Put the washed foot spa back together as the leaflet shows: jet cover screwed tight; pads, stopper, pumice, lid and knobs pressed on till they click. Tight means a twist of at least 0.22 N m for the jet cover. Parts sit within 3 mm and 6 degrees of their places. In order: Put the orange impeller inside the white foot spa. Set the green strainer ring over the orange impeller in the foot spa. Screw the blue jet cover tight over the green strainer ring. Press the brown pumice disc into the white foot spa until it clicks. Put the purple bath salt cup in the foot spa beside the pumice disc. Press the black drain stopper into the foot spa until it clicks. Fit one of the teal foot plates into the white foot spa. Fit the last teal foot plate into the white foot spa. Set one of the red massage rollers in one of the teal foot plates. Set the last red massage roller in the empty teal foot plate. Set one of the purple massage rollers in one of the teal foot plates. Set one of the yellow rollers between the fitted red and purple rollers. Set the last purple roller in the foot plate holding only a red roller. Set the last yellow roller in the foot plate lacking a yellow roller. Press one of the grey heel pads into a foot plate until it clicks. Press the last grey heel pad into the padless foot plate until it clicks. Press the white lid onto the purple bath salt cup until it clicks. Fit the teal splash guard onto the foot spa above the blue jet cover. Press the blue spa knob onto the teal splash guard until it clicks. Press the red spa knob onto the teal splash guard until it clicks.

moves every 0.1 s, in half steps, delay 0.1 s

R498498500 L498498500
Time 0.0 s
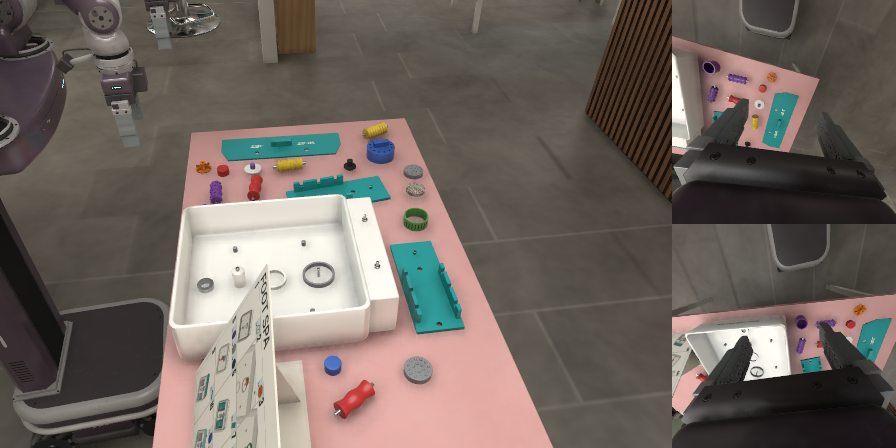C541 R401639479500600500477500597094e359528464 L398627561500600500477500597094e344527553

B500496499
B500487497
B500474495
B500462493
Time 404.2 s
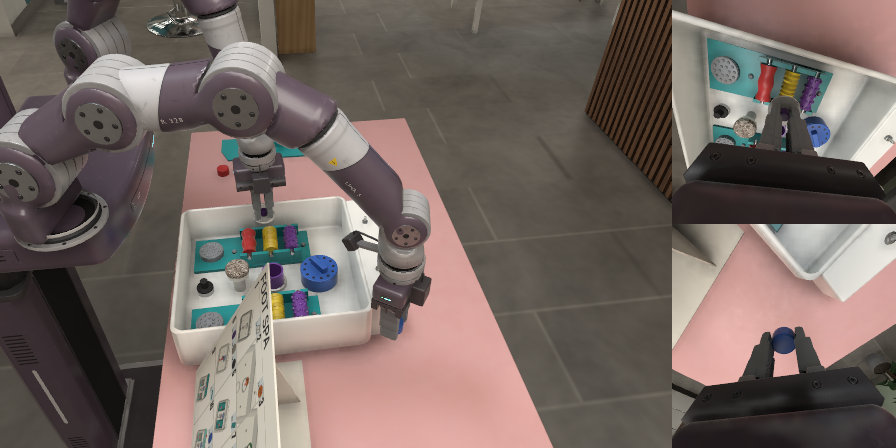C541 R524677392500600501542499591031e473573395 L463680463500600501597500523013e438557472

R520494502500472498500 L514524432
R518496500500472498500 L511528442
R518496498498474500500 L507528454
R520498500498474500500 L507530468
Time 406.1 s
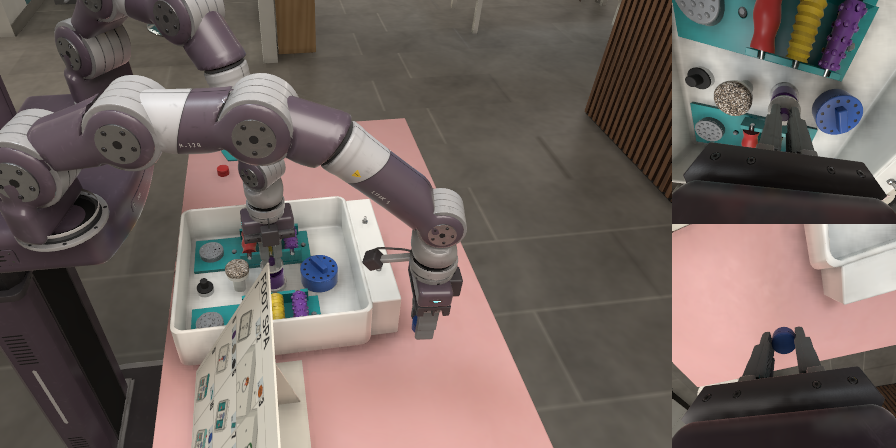C541 R535677391500600500495500600031e476582395 L467693443500600500597500523013e442572458

R498498502 L498500502
L498502502
L498504500
L498504500
L498502500
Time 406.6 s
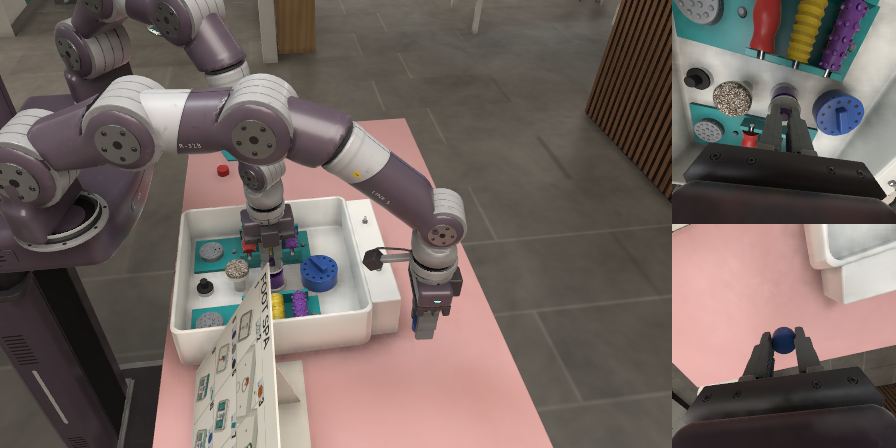C541 R535677392500600500495500600031e477583395 L467694443500600500597500523013e443573458

L498502502
L498504502
L498504502
L498504502
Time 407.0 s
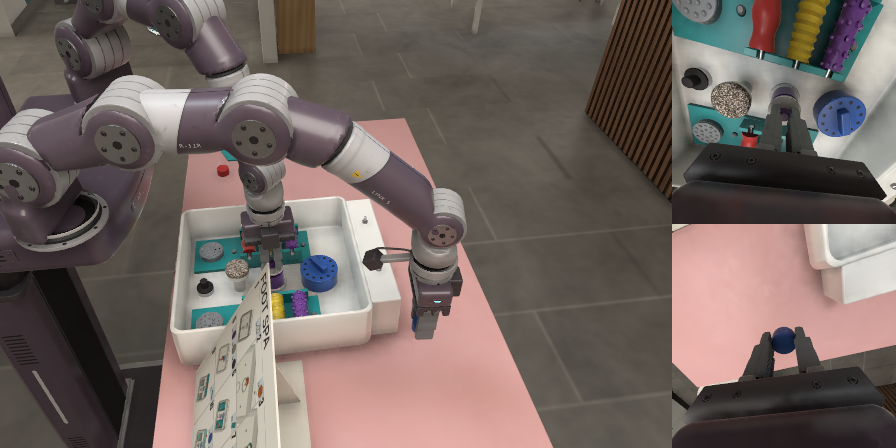C541 R535677392500600500495500600031e477583395 L467695443500600500597500523013e443574458

L498504502
L498502502
L498502500
L498504500
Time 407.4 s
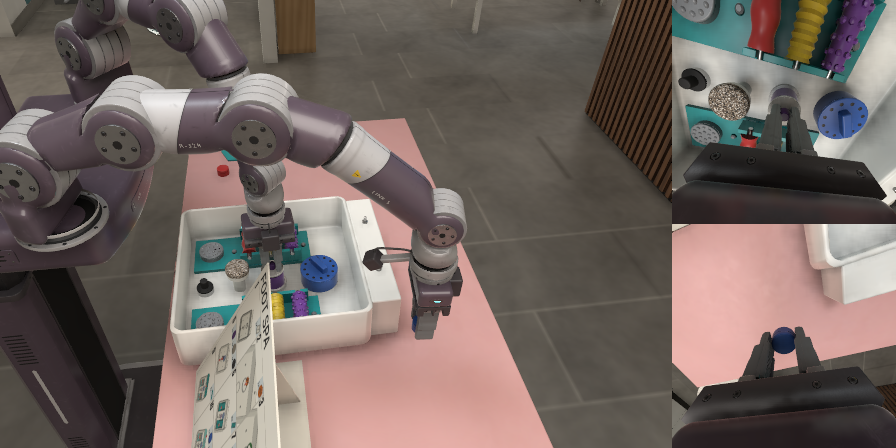C541 R535677392500600500495500600031e477583395 L467696443500600500597500523013e443575458

hold
L498504502
L498506502
L498498502
hold
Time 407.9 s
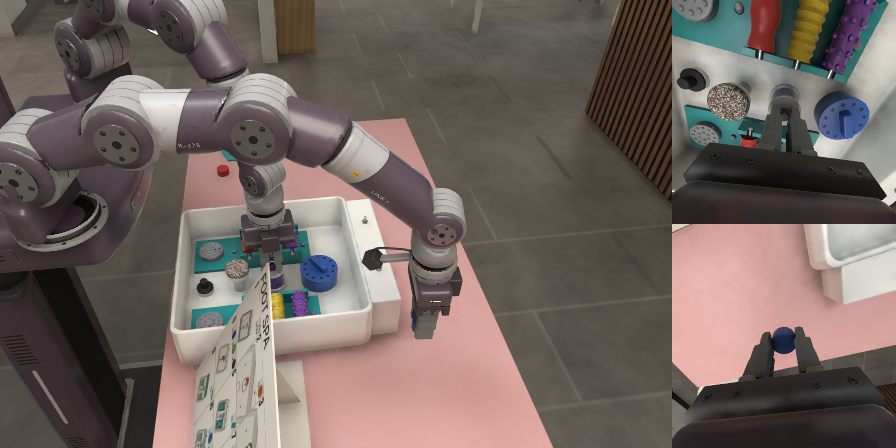C541 R535677392500600500495500600031e477583395 L467696443500600500597500523013e443575458

hold
hold
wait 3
L498500500
L498502500
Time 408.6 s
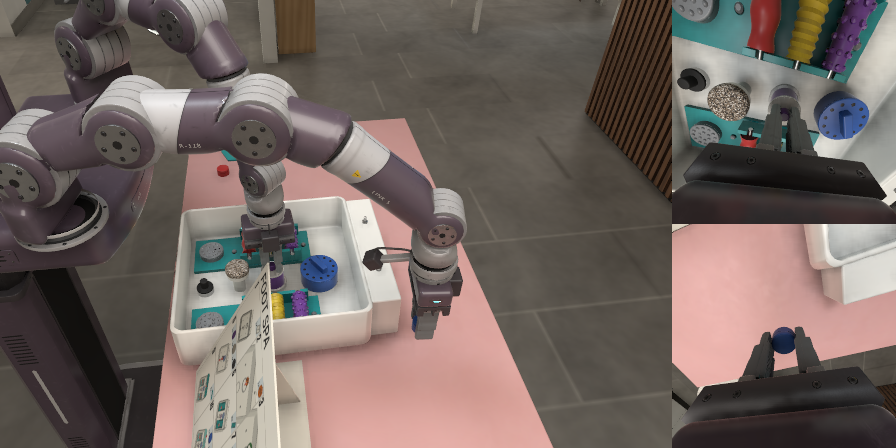C541 R535677392500600500495500600031e477583395 L467696443500600500597500523013e443575458

hold
L498504502
hold
L498506502
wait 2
L498508502
hold
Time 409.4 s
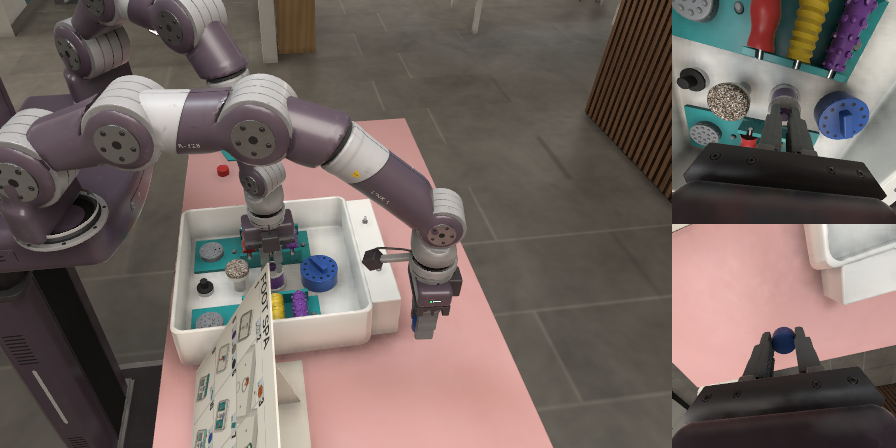C541 R535677392500600500495500600031e477583395 L467697443500600500597500523013e443576458

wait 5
L498504502
L498502502
L498500502
L498498502
hold
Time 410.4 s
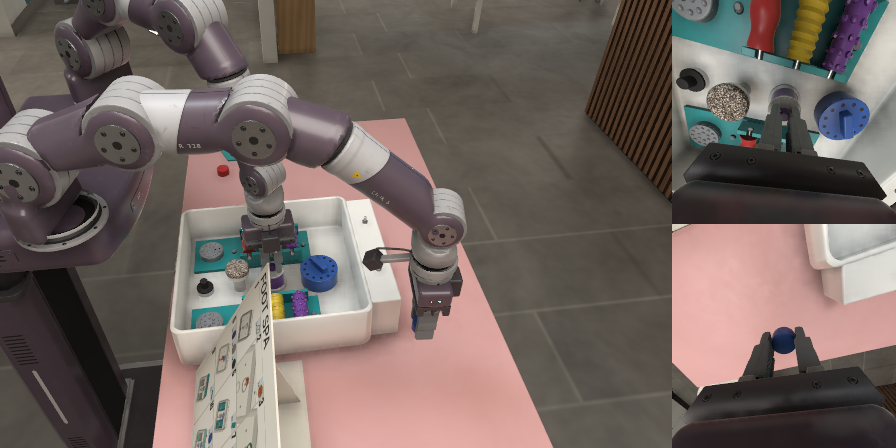C541 R535677391500600500495500600031e477583395 L467697443500600500597500523013e443576458

hold
hold
hold
L498498502
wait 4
L498498502500498500521
hold
hold
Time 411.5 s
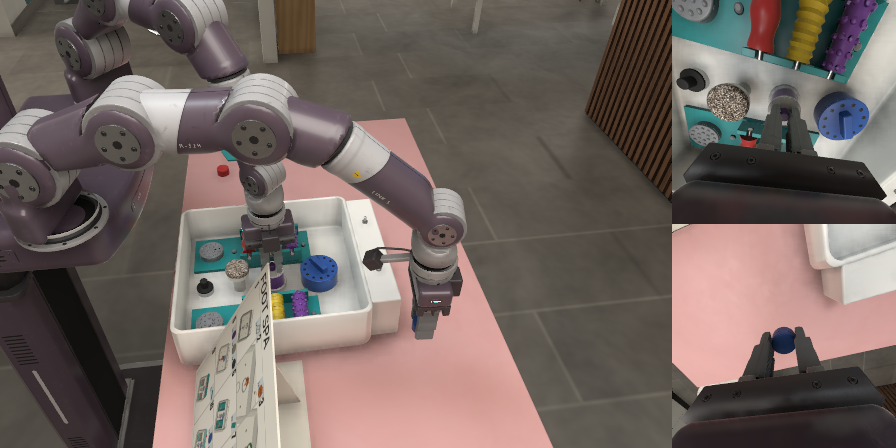C541 R535677392500600500495500600031e477583395 L467697443500600500597500524030e443575458

hold
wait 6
L498492500
L498484502500502498500
L498472504
